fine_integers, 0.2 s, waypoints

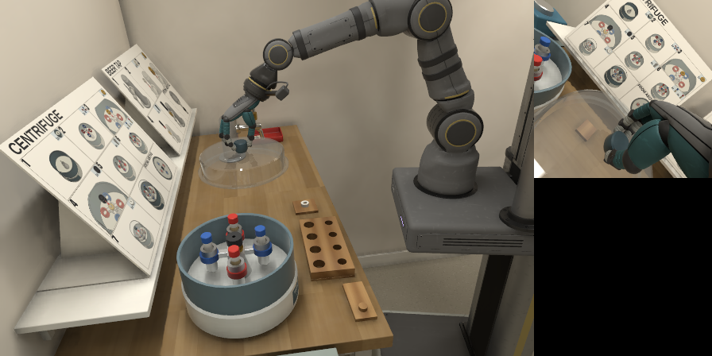R 553 108 221, 0 0 -100, 95 31 0, 24, tips 13 20 104, 20 55 105, 4 57 105. Base. Camera 339 905 563, 17 -87 -47, -99 -15 -9
55329,10778,22061,18414,25446,10,2361,1286,1987,10449,1952,5530,10538,405,5687,10533,0,0,0

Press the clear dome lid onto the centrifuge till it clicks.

54474,13975,23275,17623,25990,1,888,1457,4872,9358,1765,4104,10050,425,4210,9930,0,12,0
